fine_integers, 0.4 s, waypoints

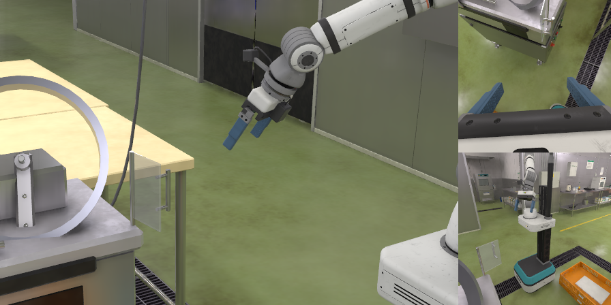R 357 411 1212, 42 29 -86, 47 -88 -6, 110. Camera -876 1249 1694, 79 -52 -33, -54 -84 2
35710,41127,121169,-27821,-6768,-7394,11000

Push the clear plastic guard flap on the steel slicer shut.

47861,37236,123781,-25378,-9216,-10271,11000
